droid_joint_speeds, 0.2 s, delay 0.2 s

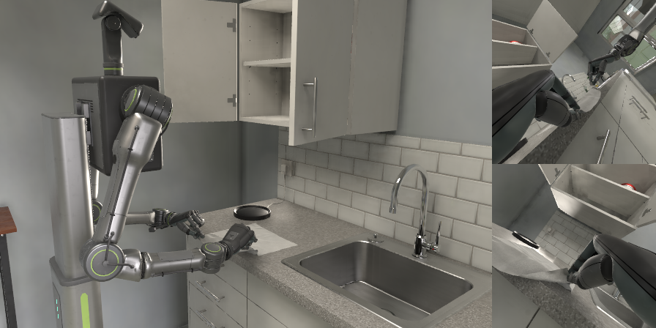R joints -28 6 110 108 -29 -103, 427 -234 960, 73 30 -61, 57 23 79, 0, tips 17 48 149, 20 61 149, 7 53 75, -12 51 67, -26 49 61. L joints -16 -4 94 92 -72 -106, 384 29 917, 37 -73 -57, -18 54 -82, 0, tips 17 -45 149, 20 -60 149, 8 -52 78, -11 -48 70, -25 -47 63. Torso joints 945. Camera -367 -1329 1530, 57 80 -20, 81 -58 0

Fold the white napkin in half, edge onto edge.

[-0.02, -0.03, 0.19, -0.73, 0.14, 0.85, 1.00, 0.000, -0.005, 0.003, -0.004, 0.005, 0.003, 0.000, 0.000, 0.000, 0.000, 0.000, 0.000, 0.000, 0.000, 0.000, -0.05, -0.05, 0.20, -0.17, 0.14, 0.65, 1.00, -0.002, 0.014, 0.007, -0.004, -0.007, 0.006, 0.000, 0.000, 0.000, -0.005, -0.009, -0.003, 0.000, 0.000, 0.000, 0.000]
